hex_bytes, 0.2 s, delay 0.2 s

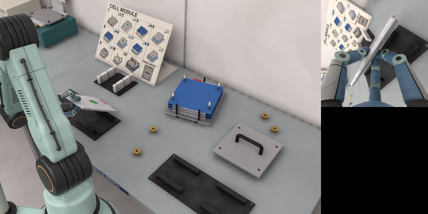R -345 836 976, 61 41 67, -27 91 -31, 5, tips 0 -18 147, 5 5 146, -5 5 146. Base. Camera 991, -2 66 75, 100 2 0

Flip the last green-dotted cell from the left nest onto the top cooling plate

8586767A955C7F27EED538008008008008008008057F480A800800800
